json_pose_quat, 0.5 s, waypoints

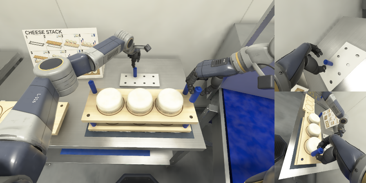R 396 -211 278, 0 2 -100, 43 90 2, 17, tips 15 31 124, 23 63 125, 6 62 125, -10 43 56, -22 42 51. L 730 9 128, -1 1 -100, -96 29 1, 40, tips 15 -19 125, 23 -75 125, 6 -74 126, -10 -40 66, -21 -39 60. Base. Head 0 52. Camera 110 -2 638, 62 0 -79, 0 -100 0
{"right": {"position": [0.396, -0.211, 0.278], "rotation": [0.004, -0.219, -0.976, -0.009], "gripper": 0.017, "thumb": [0.015, 0.031, 0.124], "index": [0.023, 0.063, 0.125], "middle": [0.006, 0.062, 0.125], "ring": [-0.010, 0.043, 0.056], "little": [-0.022, 0.042, 0.051]}, "left": {"position": [0.730, 0.009, 0.128], "rotation": [0.001, 0.595, -0.804, -0.005], "gripper": 0.040, "thumb": [0.015, -0.019, 0.125], "index": [0.023, -0.075, 0.125], "middle": [0.006, -0.074, 0.126], "ring": [-0.010, -0.040, 0.066], "little": [-0.021, -0.039, 0.060]}, "base": [0.000, 0.000, 0.000], "head": [-0.001, 0.900]}

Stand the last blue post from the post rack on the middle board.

{"right": {"position": [0.366, -0.228, 0.226], "rotation": [0.010, -0.195, -0.981, -0.008], "gripper": 0.002, "thumb": [0.016, 0.043, 0.120], "index": [0.022, 0.056, 0.123], "middle": [0.006, 0.055, 0.122], "ring": [-0.011, 0.043, 0.056], "little": [-0.021, 0.041, 0.051]}, "left": {"position": [0.731, 0.010, 0.119], "rotation": [0.000, 0.595, -0.804, -0.002], "index": [0.023, -0.074, 0.126]}, "head": [0.002, 0.900]}
